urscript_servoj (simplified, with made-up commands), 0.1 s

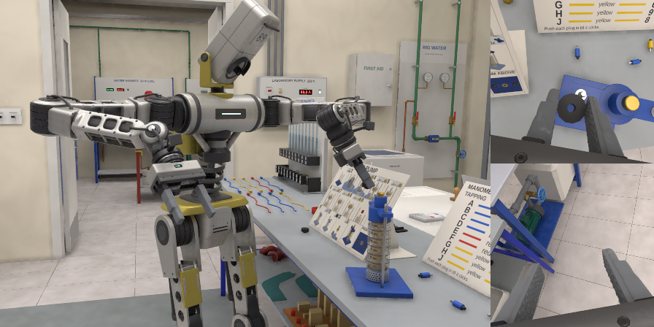R joints 76 90 -86 128 48 -48 -126, 454 -360 257, 72 1 -70, 1 -100 0, 65. L joints 91 34 -93 106 63 -103 -64, 488 187 266, 35 39 -85, 73 -68 -1, 29. Torso joints 476. Base. Camera 1182 -833 476, -76 63 -13, 64 77 1
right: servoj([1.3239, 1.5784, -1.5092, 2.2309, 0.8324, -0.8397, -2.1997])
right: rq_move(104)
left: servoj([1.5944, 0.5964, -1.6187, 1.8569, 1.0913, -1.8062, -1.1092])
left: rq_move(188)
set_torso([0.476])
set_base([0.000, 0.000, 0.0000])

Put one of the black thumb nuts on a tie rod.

right: servoj([1.3248, 1.5793, -1.5083, 2.2317, 0.8336, -0.8404, -2.2009])
left: servoj([1.5912, 0.5581, -1.6176, 1.8178, 1.0818, -1.7952, -1.1176])
left: rq_move(226)
set_base([0.000, 0.000, -0.0002])
